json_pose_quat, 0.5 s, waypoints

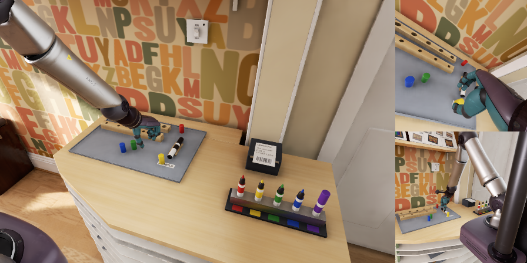R 589 -9 108, 1 0 -100, 98 -19 1, 39, tips 15 20 124, 24 74 125, 6 74 125, -10 40 66, -21 39 59. Base. Camera 18 -400 643, 76 26 -59, 32 -95 0
{"arm": {"position": [0.589, -0.009, 0.108], "rotation": [0.004, 0.772, 0.635, 0.001], "gripper": 0.039, "thumb": [0.015, 0.020, 0.124], "index": [0.024, 0.074, 0.125], "middle": [0.006, 0.074, 0.125], "ring": [-0.010, 0.040, 0.066], "little": [-0.021, 0.039, 0.059]}, "base": [0.000, 0.000, 0.000]}

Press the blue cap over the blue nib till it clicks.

{"arm": {"position": [0.604, 0.123, 0.074], "rotation": [-0.002, 0.703, 0.711, 0.002], "gripper": 0.040, "thumb": [0.015, 0.019, 0.124], "index": [0.024, 0.075, 0.125], "ring": [-0.010, 0.040, 0.065], "little": [-0.021, 0.039, 0.058]}}
